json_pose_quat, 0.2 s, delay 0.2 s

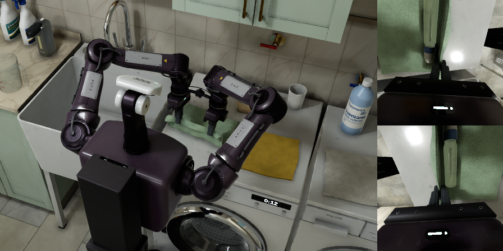R 468 -86 64, -18 8 -98, 98 -5 -18, 5. L 476 57 63, -18 -6 -98, -98 5 18, 5. Base. Camera -737 -508 1361, 65 28 -70, 41 -91 1
{"right": {"position": [0.468, -0.086, 0.064], "rotation": [0.091, -0.724, -0.683, 0.038], "gripper": 0.005}, "left": {"position": [0.476, 0.057, 0.063], "rotation": [0.088, 0.690, -0.717, -0.040], "gripper": 0.005}, "base": [0.000, 0.000, 0.000]}

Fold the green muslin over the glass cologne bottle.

{"right": {"position": [0.487, -0.089, 0.062], "rotation": [0.137, -0.721, -0.676, 0.062], "gripper": 0.004}, "left": {"position": [0.493, 0.055, 0.061], "rotation": [0.129, 0.689, -0.710, -0.066], "gripper": 0.000}}
